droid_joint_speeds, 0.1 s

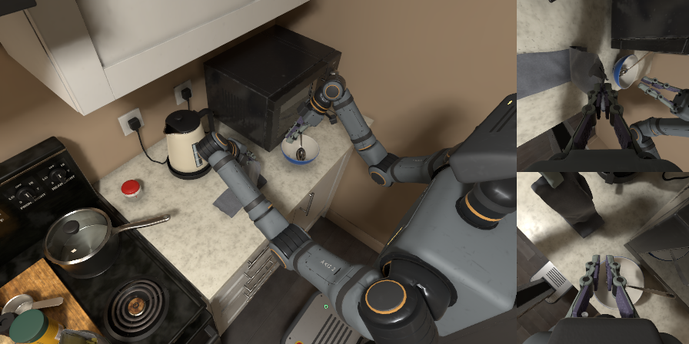R joints 30 17 106 40 -111 -28, 564 -212 1081, 33 34 -88, 71 -70 0, 10. L joints 47 -13 69 34 -106 22, 606 -40 1078, 0 -67 -74, 0 -74 67, 3. Torso joints 785. Camera 181 463 1816, 38 -50 -78, -76 -65 4

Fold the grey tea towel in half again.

[0.00, 0.00, 0.00, 0.00, 0.00, 0.00, 0.91, -0.16, 0.16, 0.05, -0.12, -0.05, -0.20, 0.94, 0.000]
